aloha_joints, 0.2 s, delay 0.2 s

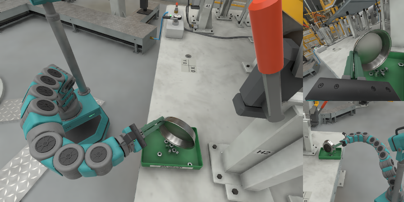R joints -37 11 30 11 39 31 111, 668 263 127, -1 100 -7, 90 -2 -43, 2. Torso joints 113. Camera 872 37 579, -50 43 -75, 62 79 4
[-0.650, 0.187, 0.519, 0.187, 0.682, 0.537, 1.930, 0.03, 0.113]

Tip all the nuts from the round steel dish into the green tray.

[-0.594, 0.196, 0.511, 0.207, 0.783, 0.537, 1.884, 0.00, 0.112]
